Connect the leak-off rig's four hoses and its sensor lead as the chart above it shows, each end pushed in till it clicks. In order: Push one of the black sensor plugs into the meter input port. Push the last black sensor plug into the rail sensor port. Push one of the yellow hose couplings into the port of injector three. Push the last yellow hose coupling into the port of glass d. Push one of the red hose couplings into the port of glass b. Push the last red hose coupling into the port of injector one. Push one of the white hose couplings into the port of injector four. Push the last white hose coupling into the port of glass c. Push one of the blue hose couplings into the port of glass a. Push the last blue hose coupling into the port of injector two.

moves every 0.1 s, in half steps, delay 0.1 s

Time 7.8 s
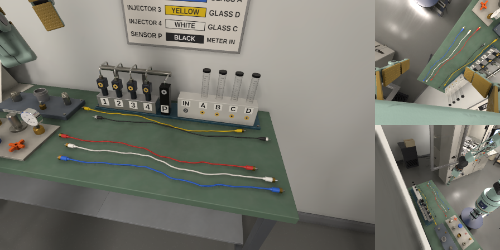C538 R445526331523597506471501596176e361368262

hold
B505500500
B517500500
B532500500
B542500500
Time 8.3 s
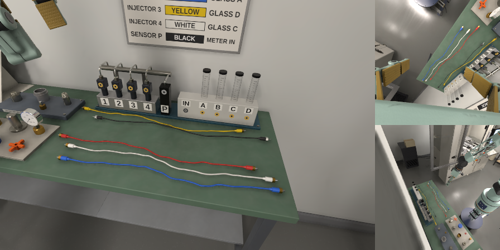C538 R446526334523597507471500596176e361368264

B542500500
B533500500
B517500500
hold
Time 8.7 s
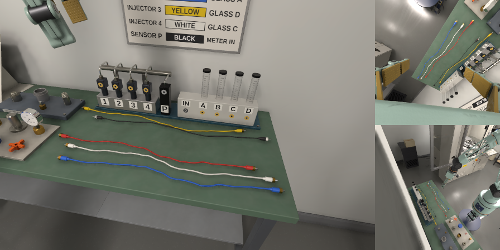C538 R448526351523597506471501596176e364368281

hold
hold
hold
hold
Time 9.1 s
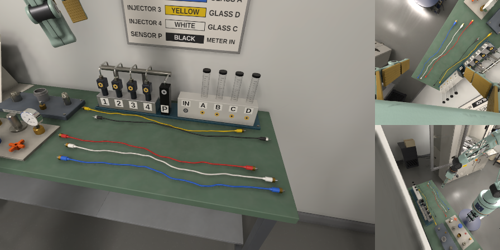C538 R448526350523597506471501596176e364368282

hold
R500506500
R500516500e500516500
R500530500e498532499
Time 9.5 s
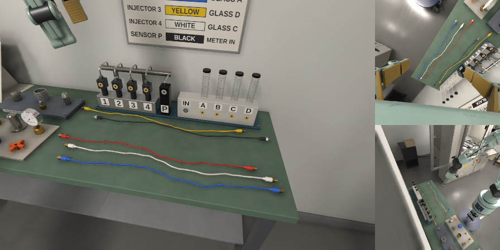C538 R448527350523597506471501596176e364368282

R500542500e500544500
R500550500e503544503
R500552500e503544503
R500548500e501544502
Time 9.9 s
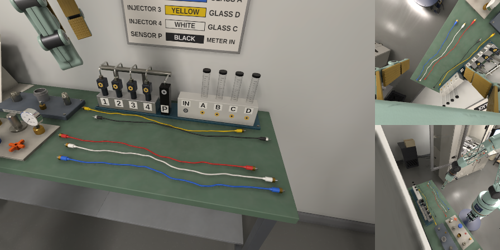C538 R448536350523597506471501596176e365376282

R500544500e500544500
R500542500e500544500
R500542500e500542500
R500540500e500542500
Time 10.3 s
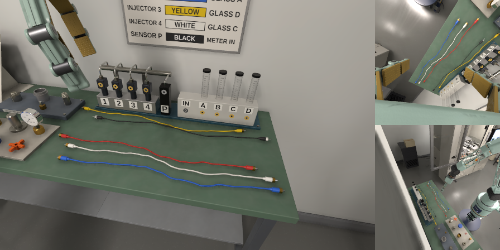C538 R448546350523597506471501596176e365385283

R500542500e500542500
R500542500e500542500
R500540500e498542499
R500542500e498542499
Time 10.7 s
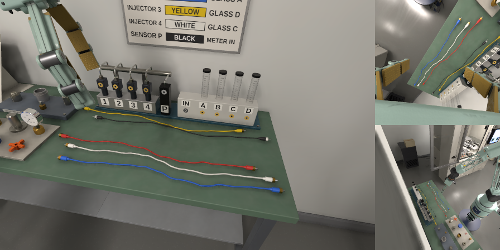C538 R448555350523597506471501596176e365394283

R500542500e500542500
R500538500e499540498
R500526500e493536494
Re493520494
